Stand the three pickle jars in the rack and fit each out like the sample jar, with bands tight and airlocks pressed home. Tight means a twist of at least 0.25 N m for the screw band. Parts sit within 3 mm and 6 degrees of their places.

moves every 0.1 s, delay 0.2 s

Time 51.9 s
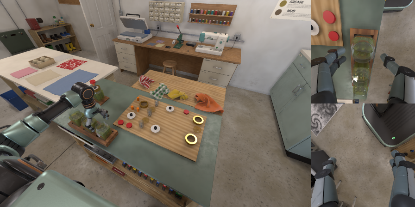C544 R568738199492597478454516587126t500425646i512574647m488574647e547620165 L413645361498600501452500412083t500551645i512450646m488451646e380590291

L517490534500485500500i500512500m500512500
L523494544500481501500i500512500m500512500
L536500545500477501500t500489500i500512500m500512500
L549505541500473501500t500489500i500512500m500512500
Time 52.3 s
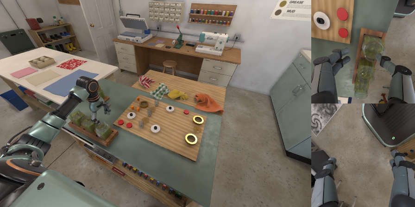C544 R568738200492597478454516587126t500425646i512574647m488574647e548620165 L420642373498600500471500404057t500538645i512464647m488464646e399604302

L558510531500472501500t500489500i500505500m500505500
L562513521501473501500t500495500i500505500m500505500
L562514515501474501500i500502500m500502500
L561514512501474501500t500492497i500508498m500508498
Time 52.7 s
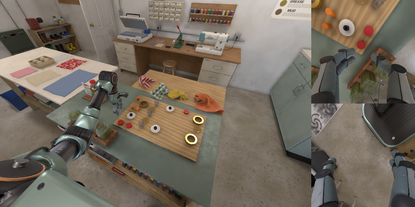C544 R568738199492597478454516587126t500425646i512574647m488574647e547620164 L443646385498600498510498401035t500526645i512473647m488474647e429609314

L559514509501475500500t500498500i500501500m500501500
L556515505501476500500t500501501i500500501
L546513502501481500500m500498501
L533510501501487500500
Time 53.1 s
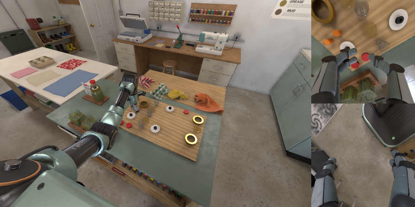C544 R568738199492597478454516587126t500425646i512574647m488574647e547620164 L467652388498600498542499409027t500522645i512477646m488478646e446608317

L517505500501493500500
hold
hold
L499499499
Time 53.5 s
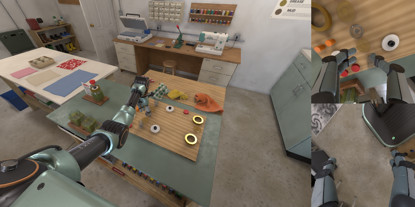C544 R568738199492597478454516587126t500425646i512574647m488574647e547620164 L479656388498600498556500417031t500525646i512476647m488477647e457606317

hold
hold
L500514498
L499529496
L499535495
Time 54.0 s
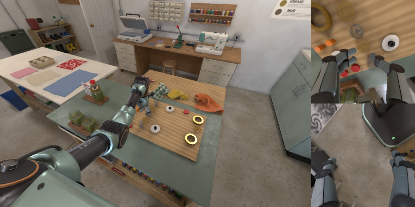C544 R568738199492597478454516587126t500425646i512574647m488574647e547620164 L479656389498600498556500417031t500525646i512476647m488477647e457607317

L499532497
L499526497
L500517498
L500509498
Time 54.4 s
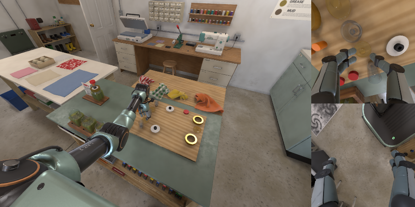C544 R568738199492597478454516587126t500425646i512574647m488574647e547620164 L479671387498600498556499417031t500525646i512476647m488477647e457608316

hold
Li500499500
hold
Lt500495500i500504500m500504500
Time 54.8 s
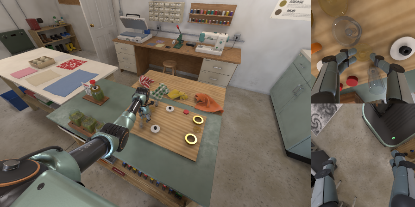C544 R568738200492597478454516587126t500425646i512574647m488574647e547620165 L479674388498600499556500417030t500525646i512477646m488477646e457608316

L500501498
L501500498t500494499i500504500m500504500
Lt500499499i500504500m500504500
Li500504500m500504500
Lt500501500i500504500m500504500
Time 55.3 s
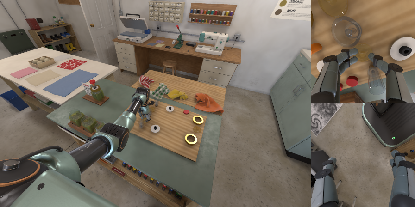C544 R568738200492597478454516587126t500425646i512574647m488574647e547620165 L480674388498600499556500417022t500520646i512481646m488480646e458608316

Li500504500m500504500
Li500504501m500504501
Lm500504500
Li500504500m500504500
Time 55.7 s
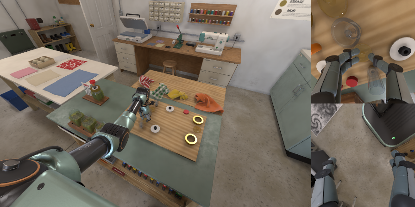C544 R568738199492597478454516587126t500425646i512574647m488574647e547620165 L480674387498600499556500417019t500521645i512485646m488484646e458608316

Li500505500m500501500
Li500505500m500499500
Lt500496499i500502499m500503499
Lt500491497i500506497m500507497
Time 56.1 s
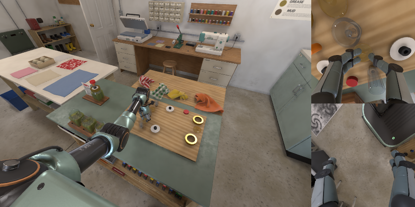C544 R568738199492597478454516587126t500425646i512574647m488574647e547620165 L479673388498600499556500417015t500521645i512490647m488487647e458608316

Lt500486495i500509496m500511496
hold
hold
L497480498i500508497
L491463498m500509497
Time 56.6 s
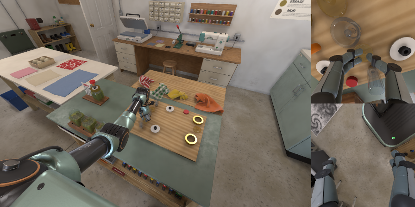C544 R568738199492597478454516587126t500425646i512574647m488574647e547620165 L479674387498600498556500417008t500516644i512492645m488490645e458608315

L470459498501502499500t500489496i500509497
L449468495500503499500i500509496m500510496
L436475494500504500500t500488495
L435480494500504500500i500509496
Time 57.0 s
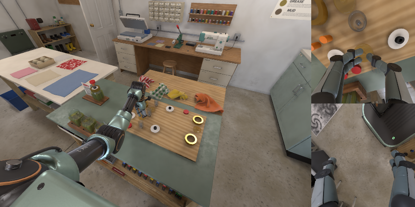C544 R567738199492597478454516587126t500425646i512574647m488574647e546620165 L468660386499600499554500416007t500516644i512492646m488491646e447611314

L434484494499504500500
L435485495499504500500
L435484496500504500500
L434481496500505500500
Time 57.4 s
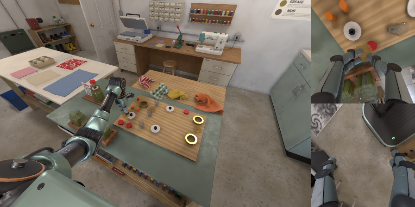C544 R568738199492597478454516587126t500425646i512574647m488574647e547620164 L441653385499600499549499413007t500516644i512492645m488491646e427610312

L435481496500505500500
L433481496500504500500
L435483496500504500500
L435484495500504501500
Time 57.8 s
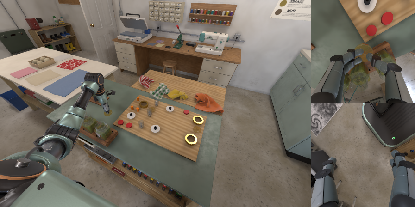C544 R568738199492597478454516587126t500425646i512574647m488574647e547620165 L412645384499600499543499410007t500516644i512492645m488491646e406602310

L435488495500504501500
L432492495500504501500
L433495495501504500500
L436496495501504500500
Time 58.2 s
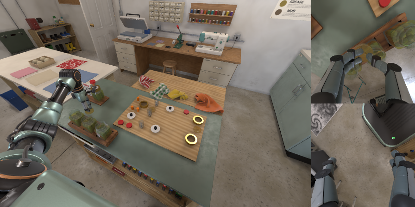C544 R568738199492597478454516587126t500425646i512574647m488574647e547620165 L383641384499600499538499407007t500516644i512492645m488491646e394591309

L444497495500503501500
L456498494500503501500
L478499496
L492498498
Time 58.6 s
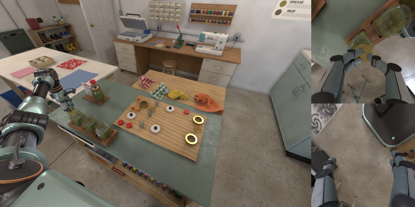C544 R568738199492597478454516587126t500425646i512574647m488574647e548620165 L361640382499600499534499406007t500516644i512492645m488491646e393584312

hold
hold
hold
hold
